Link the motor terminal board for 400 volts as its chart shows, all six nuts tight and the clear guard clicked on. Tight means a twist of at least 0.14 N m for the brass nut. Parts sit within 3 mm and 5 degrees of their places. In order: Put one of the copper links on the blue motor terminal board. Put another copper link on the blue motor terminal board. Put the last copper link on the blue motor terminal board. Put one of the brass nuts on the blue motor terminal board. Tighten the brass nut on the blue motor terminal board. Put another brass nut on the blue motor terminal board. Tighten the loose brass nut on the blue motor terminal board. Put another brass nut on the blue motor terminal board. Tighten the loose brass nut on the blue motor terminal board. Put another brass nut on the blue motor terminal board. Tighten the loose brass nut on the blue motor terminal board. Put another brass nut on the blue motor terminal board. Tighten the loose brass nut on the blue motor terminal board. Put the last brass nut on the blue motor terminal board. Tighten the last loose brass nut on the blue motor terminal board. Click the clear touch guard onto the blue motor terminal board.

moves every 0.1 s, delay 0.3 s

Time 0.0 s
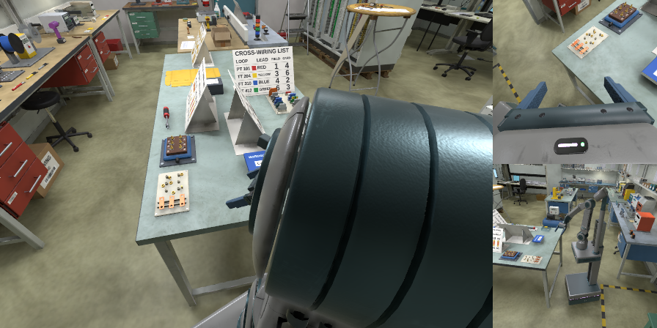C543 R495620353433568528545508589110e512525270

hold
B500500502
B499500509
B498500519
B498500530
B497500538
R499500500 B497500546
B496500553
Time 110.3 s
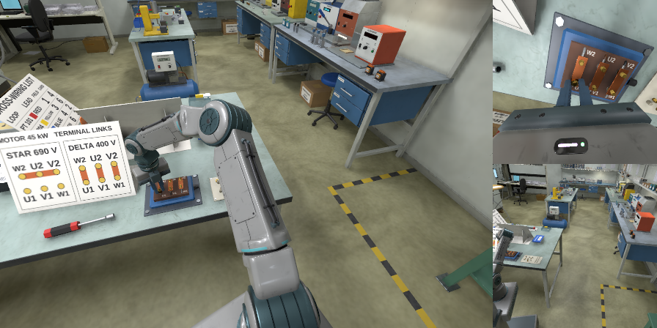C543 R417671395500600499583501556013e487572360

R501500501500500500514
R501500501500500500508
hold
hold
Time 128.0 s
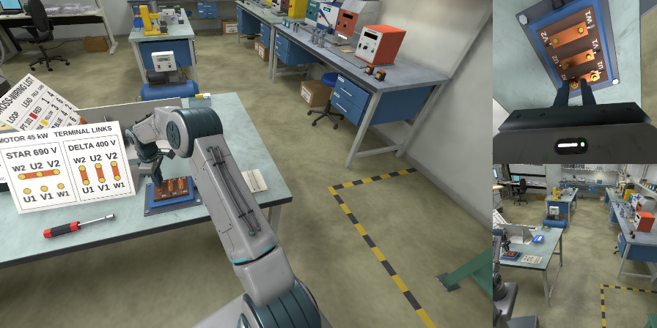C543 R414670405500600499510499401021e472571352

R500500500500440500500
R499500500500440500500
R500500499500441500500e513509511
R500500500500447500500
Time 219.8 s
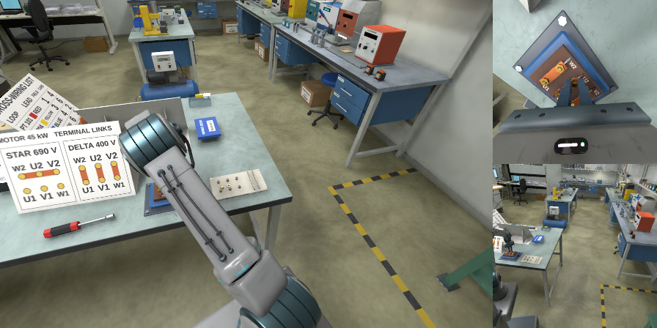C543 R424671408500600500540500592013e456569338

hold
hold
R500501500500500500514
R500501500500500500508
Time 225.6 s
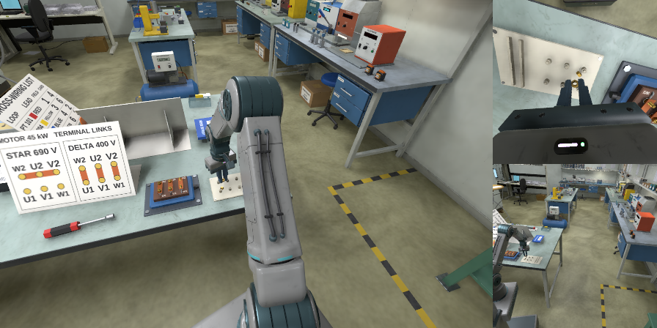C543 R474671409500600499428499431012e503554349

R477490495500451500500
R476491495500451500500e506505505
R476494494500451500500
R476497494500450500500
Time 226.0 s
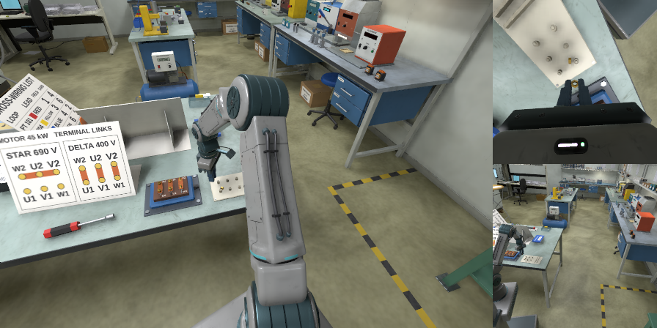C543 R464667407500600499493499400012e505554350

R475499494500450500500
R475500494500451500500
R475501494500451500500
R474501494500451500500
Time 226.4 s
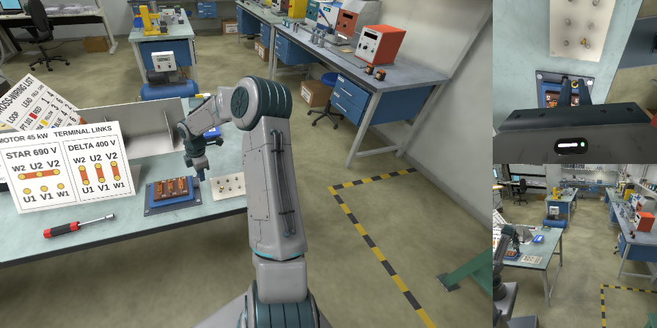C543 R454664404500600499562499422012e506558353

R475502494500451500500
R477503494500451500500
R482504496500453501500e502517512
R488505497500457501500e504516511
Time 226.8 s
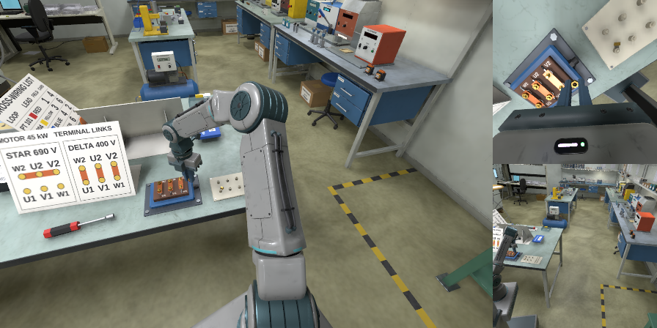C543 R443665402501600499599499484012e504563357

R495504499500468500500e504512508
R498503499500479500500
R500502500500489500500
hold
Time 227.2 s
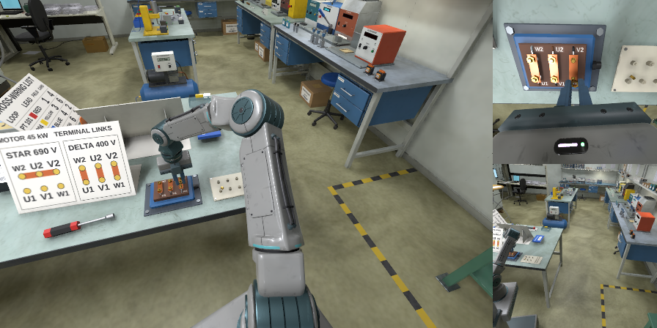C543 R436666400500600499588501548012e505569362

R500500500
hold
hold
R500502500
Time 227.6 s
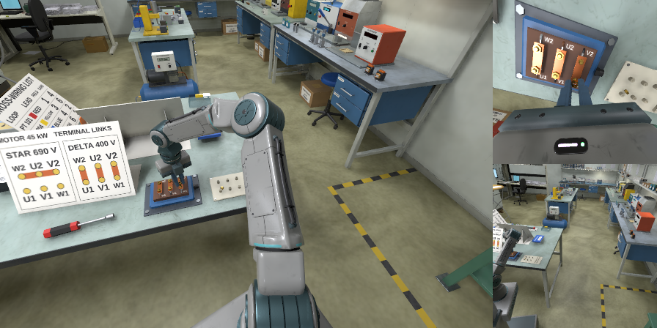C543 R436667400500600499580501560012e506570362

R500503500
R500505500
R500506500
R500506500
R500504500
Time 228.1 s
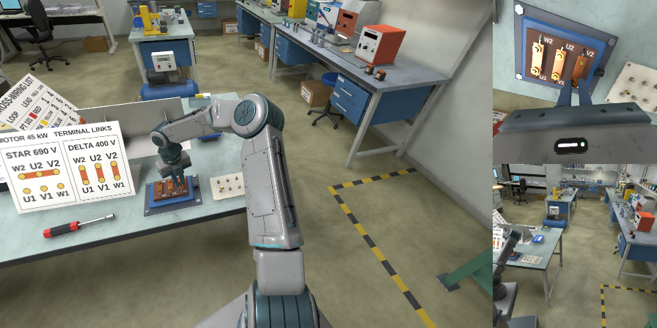C543 R436668400500600499580501560012e506571363

hold
hold
R500501500500524500500
R500501500500548500500
R500501500500558500500
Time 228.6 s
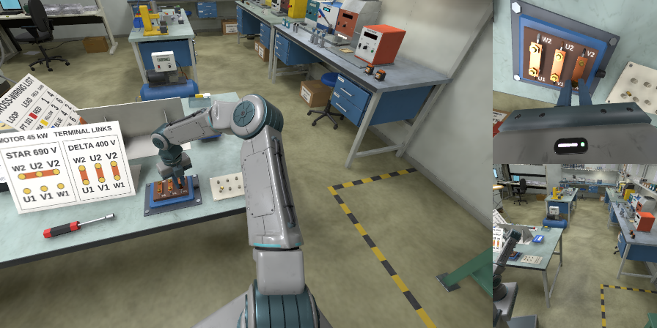C543 R436670400500600499580501560012e505572363

R500501500500559500500
R500501500500559500500
R500501500500558500500
R501501500500558500500
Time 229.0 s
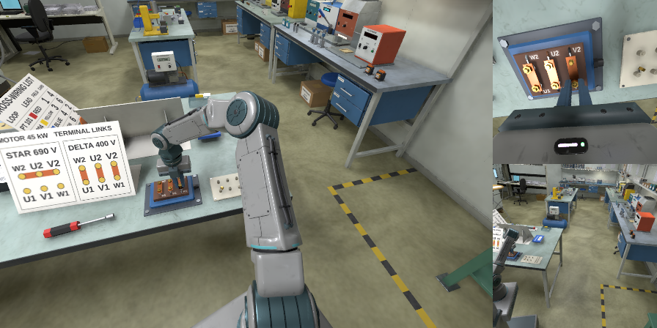C543 R436670400500600499600500497012e500567359

R501501500500559500500
R501501500500559500500
R501501500500559500500
R501501499500558500500
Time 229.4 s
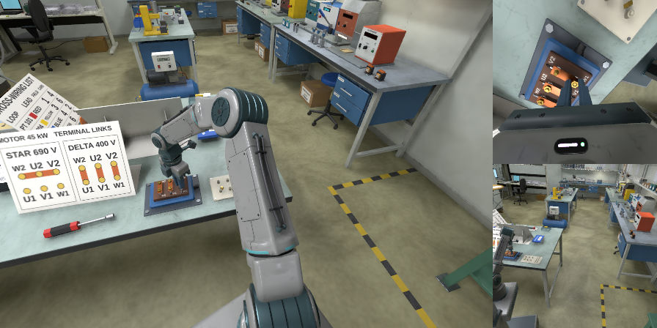C543 R436670400500600499570499429012e495563356

R501501499499558499500e486495491
R501501499499559499500
R501501499500559500500
R501501499500559500500
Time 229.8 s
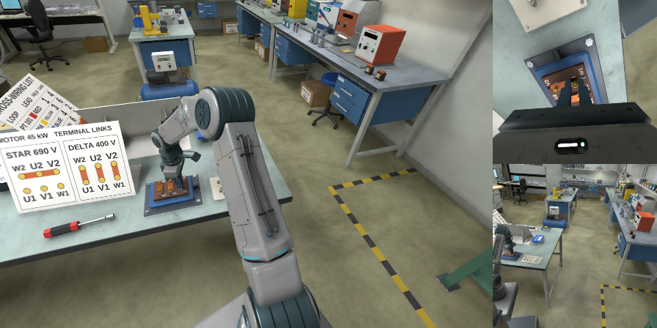C543 R436670401500600499479499402012e487559350

R501501499499558500500
R501501499499558500500
R501501499500559500500
R501501499500559499500
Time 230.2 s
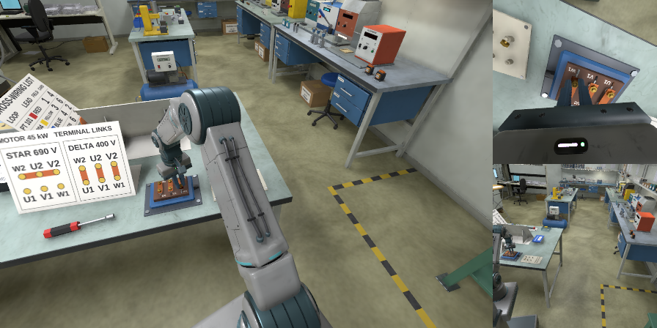C543 R436670401500600499411500453012e480558345

R501501499499558500500
R501501499500558500500
R500501499500559500500
R500501499500559500500
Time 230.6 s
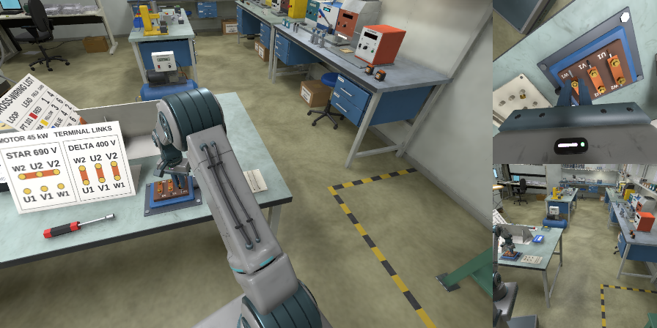C543 R436670401500600500404500528012e474558342

R500501499499556500500
R500501500499546500500
R500501500500533500500
R500501500500517500500
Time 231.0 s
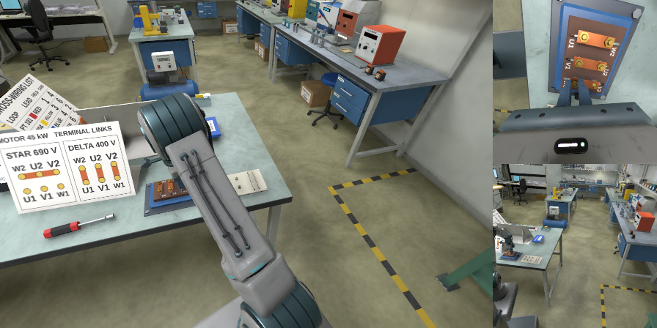C543 R436670401500600500460500592012e467558337

hold
hold
R500501500500500500514
R500501500500500500509
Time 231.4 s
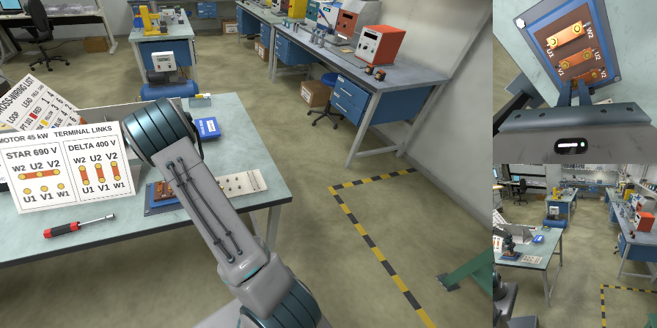C543 R437670401500600500510500600012e462559335

R500501500500495500500
R500500500500474500500
R501499500500453499500e516496510
R500499500500442500500
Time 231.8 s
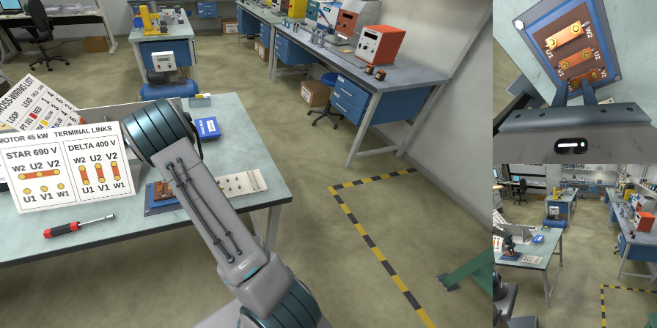C543 R437671401500600500511500599021e462560334

R500499500500440500500
R500499500500440500500
R500499500500440500500
R500499500500440500500
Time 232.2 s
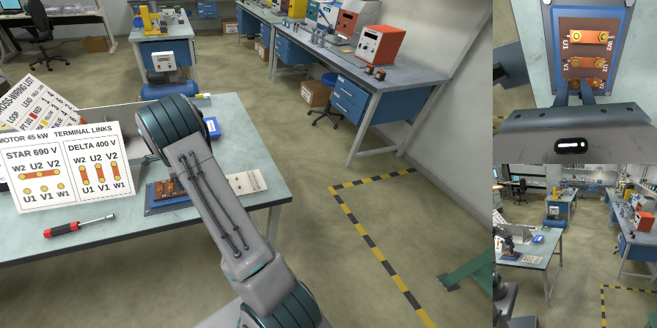C543 R437670401501600500454501589021e468558338

R500500500500440500500
R500500500500440500500
R500500500499440499500
R500500500500440499500
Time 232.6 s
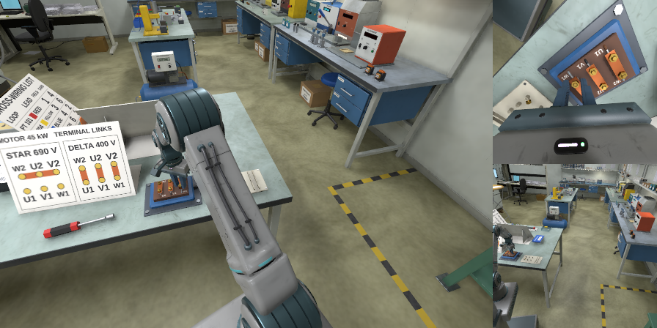C543 R436670401500600500402500519021e475557342

R500500500500440500500
R501500499500440500500
R500500500500440500500e519506513
R500500500500440500500
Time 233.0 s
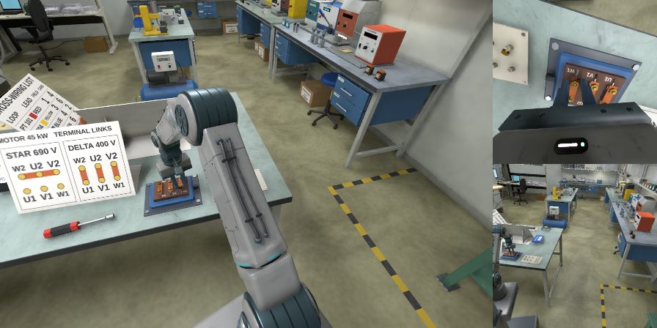C543 R436670401501600499424500435021e482558347

R500500500500441500500
R500500499500441500500
R500500500500440500500
R500500500500440500500
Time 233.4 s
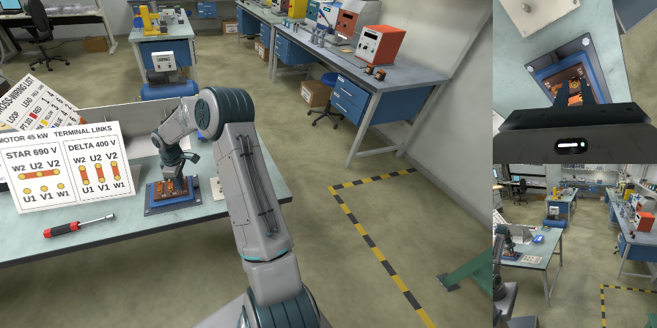C543 R436670400500600499503499400021e490560352

R500500500500440499500
R500500500500440500500
R500500500500441500500e517513513
R500500500500447500500
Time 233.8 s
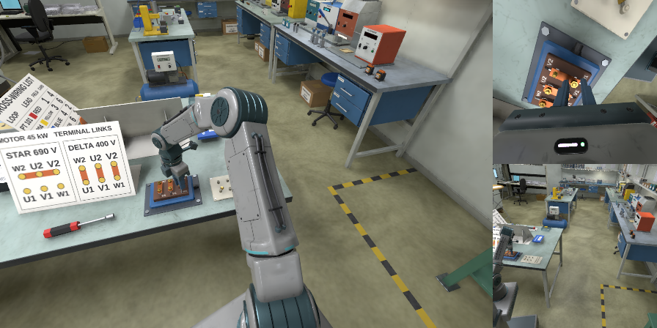C543 R436670400500600499579499439021e496564356

R500500500500456500487
R500500500500474500500
R500500500
hold
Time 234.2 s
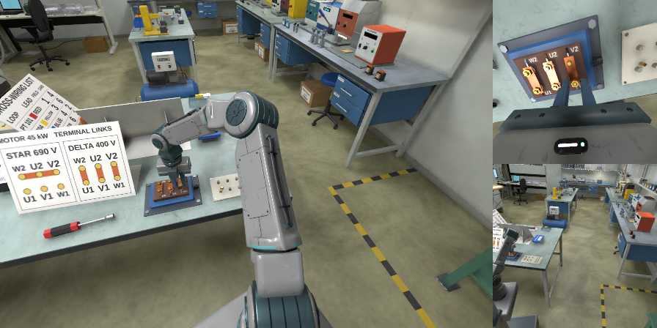C543 R436670400500600499598500520021e502569361

R500500500500504500500
R500500500500525500495
R500500500500548500500
R500500500500558500500
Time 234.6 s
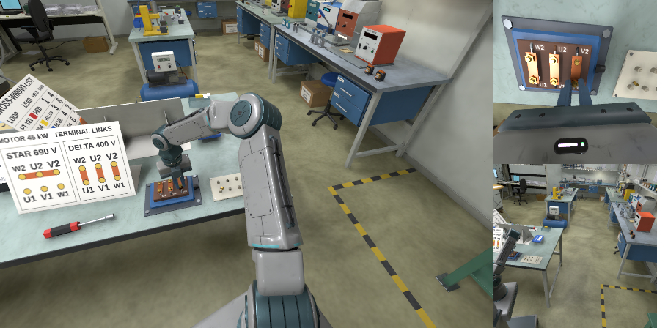C543 R436670400500600499591500542012e504570362

R500500500500559500500
R500500500500560500500
R501500500500560500500
R501500500500560500500
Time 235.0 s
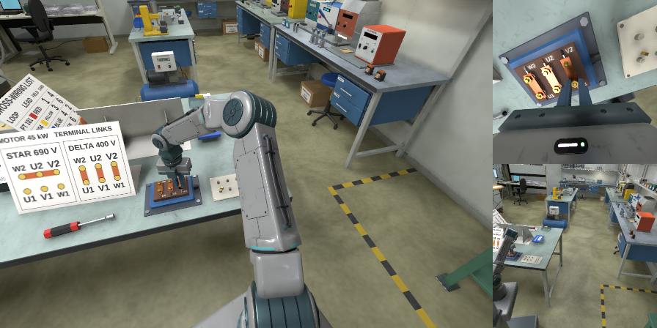C543 R436670400500600499599500485012e500567359

R501500500500560500500
R501500500500560500500
R501501499500560499500e486495490
R501501499500560499500
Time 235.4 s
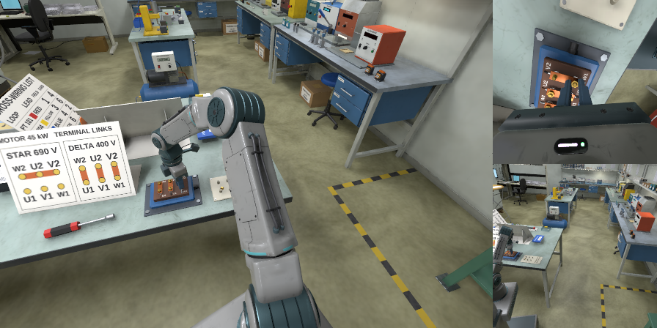C543 R436670400500600499551499414012e493562354

R501501499500560500500
R501501499500560500500
R501501499499560500500
R501501499499560500500
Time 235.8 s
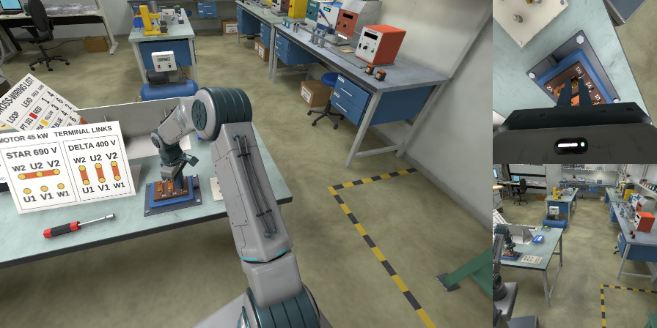C543 R436670401500600499464499407012e486560350

R501501499500560500500
R501501499500560500500
R501501499499560500500
R501501499499560500500
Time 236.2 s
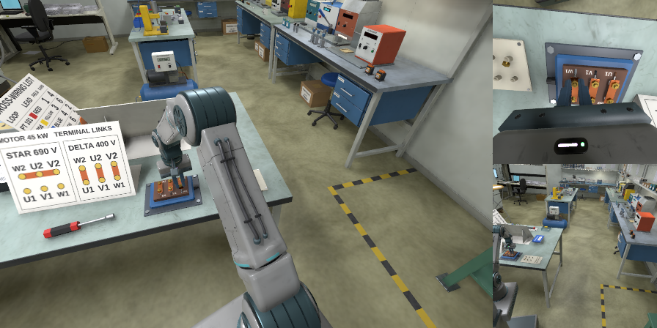C543 R436670401500600499405500470012e479558345

R501501499500560500500
R501501499500560500500
R501501499500559500500
R501501499500553499500
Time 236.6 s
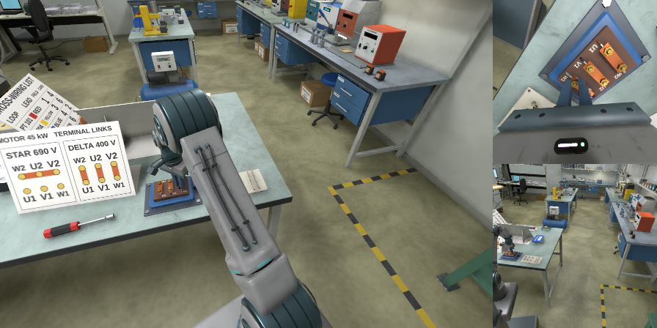C543 R436670401500600499417501555012e472558340

R500501499500544499500
R500501500500525500500
R500501500500509500500
hold
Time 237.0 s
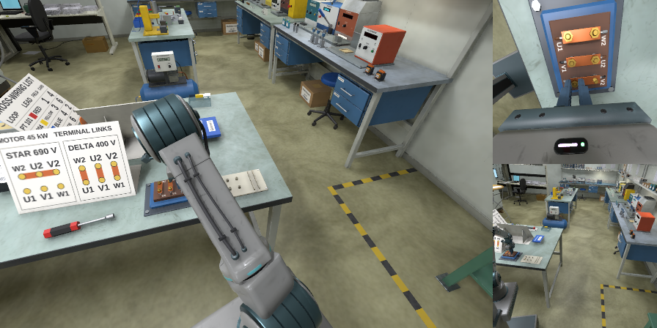C543 R437670401500600500487500599012e465559336

hold
R500501500500499500514
R500501500500499500509
R500500500500495500500
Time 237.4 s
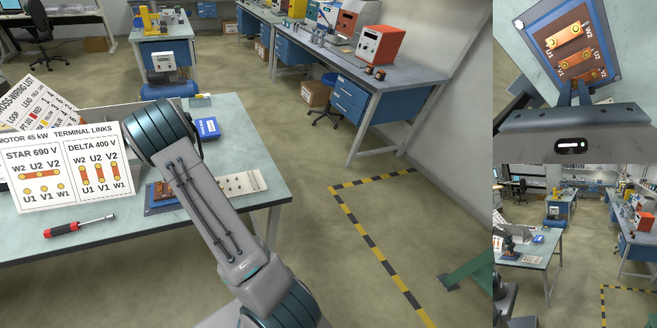C543 R437670401501600500511500599012e462559335

R501499500500475500500
R500499500500453500500
R500500500500442500500
R500500500500440500500
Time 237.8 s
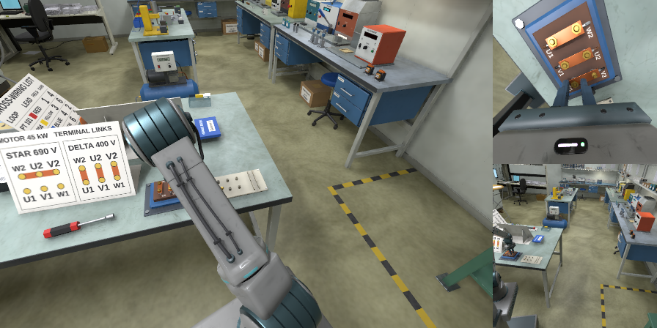C543 R437670401501600500503500600021e464559335

R500500500500440500500e520498513
R500500500500440500500
R500500500500440500500
R500500500499440500500
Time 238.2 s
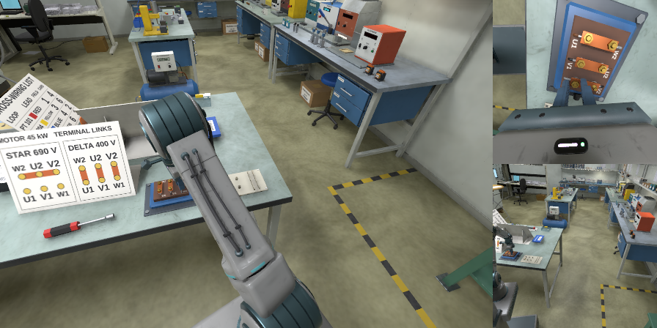C543 R437670401501600500435501576021e469558339

R500500500500440499500
R500500500500440500500
R500500499500440500500
R501500500500440500500
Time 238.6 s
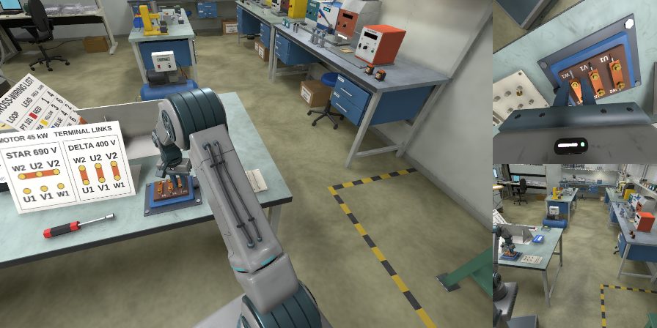C543 R436670401500600499400500497021e477558344

R500500500500440500500
R500500500500440500500
R500500500500440500500e518507513
R500500500500440499500
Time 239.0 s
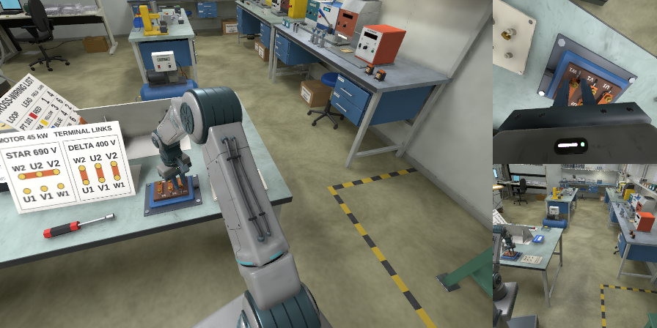C543 R436670400500600499440500420021e484559348

R500500500500441499500
R500499500500441500500
R500500500500440500500
R500500500500440500500
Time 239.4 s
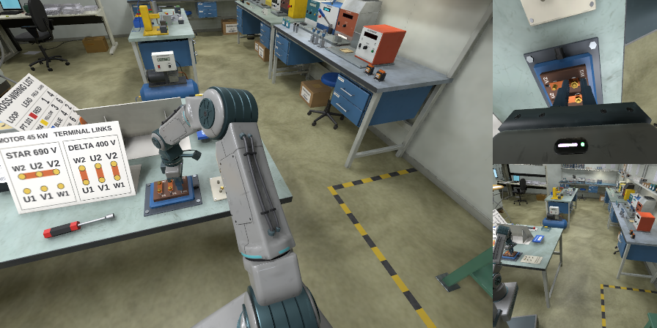C543 R436670400500600499525499403021e491561353

R500500500500440500500e518513513
R500500500500441500500
R501500500499447500500
R499500500500456500487
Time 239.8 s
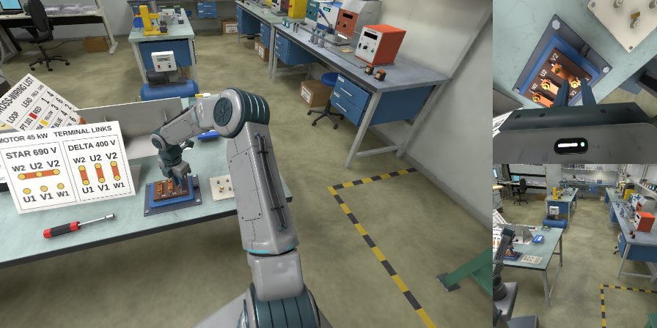C543 R436670400500600499591499458021e497565357

R499500499500474500500
R500500499
hold
R500500499500504500495
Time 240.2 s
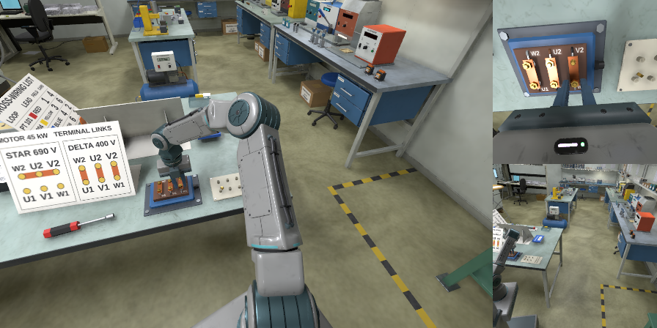C543 R436670400500600499594500535013e504570362

R500500499500525500500
R500500499500547500500
R500500499500558500500
R500500499500560500500
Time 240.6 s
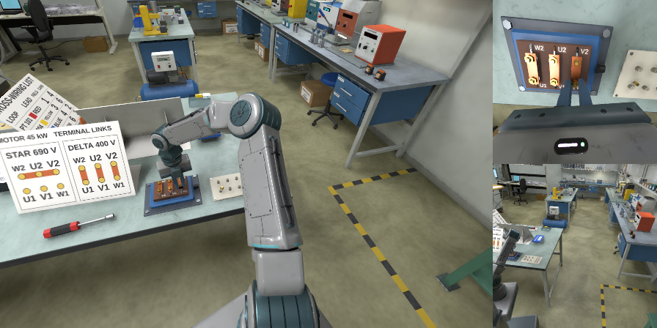C543 R436670400500600499592500540012e504570362

R500500499500561500500
R501500499500561500500
R501500499500561500500
R501500499500560500500e486493491
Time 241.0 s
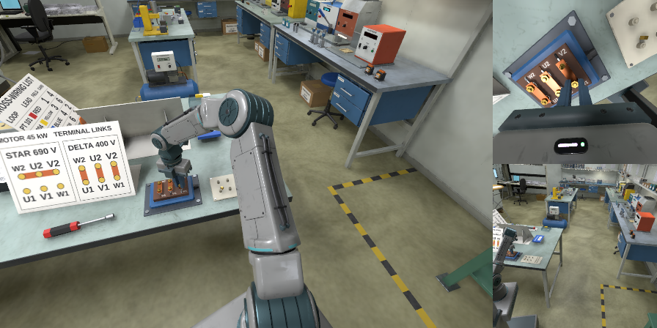C543 R436670400500600499593499465012e498565358

R501500499500560500500
R501500499500560500500
R501500499500560500500
R501500499499561500500
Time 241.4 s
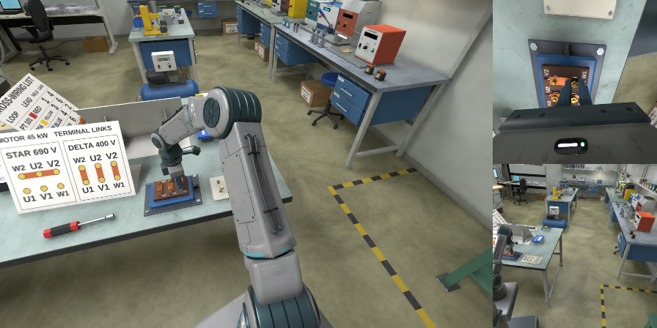C543 R436670400500600499530499405012e492562353

R501501499499561500500
R501501499500560500500
R501501499500560500500
R501501499499560500500
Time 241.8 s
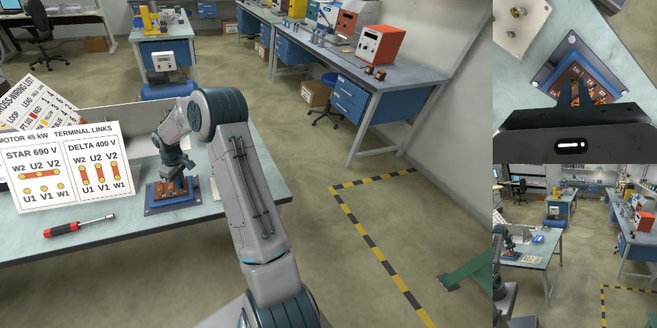C543 R436670401500600499444499417012e485559349

R501501499499560500500
R501501499500560499500
R501501499500561499500
R501501499500561500500
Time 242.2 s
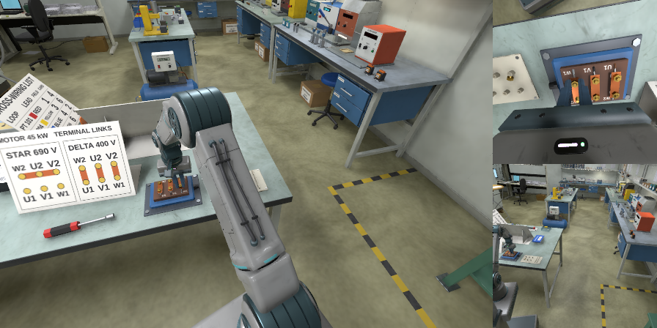C543 R436670401500600499400500491012e477558344

R501501499500560500500
R501501499500559500500
R501501499500553500500
R501501499500544500500
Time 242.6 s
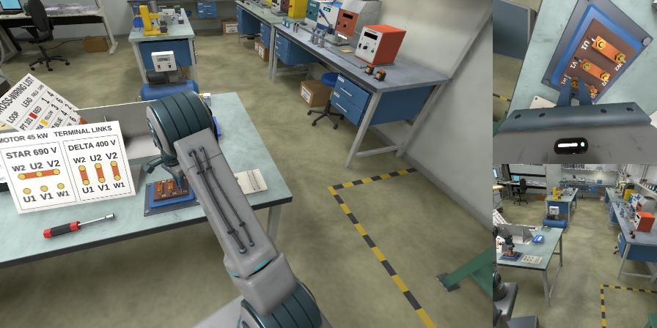C543 R436670401501600500431501572012e470558339

R501501500500526500500
hold
hold
hold
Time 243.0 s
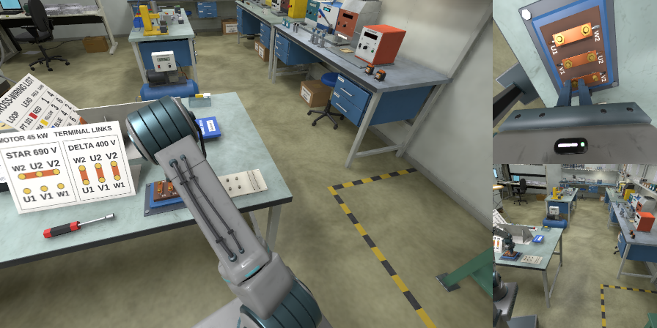C543 R437670401500600500502500600012e463559335

R501501500500500500514
R501501500499500500509
R500500500
hold
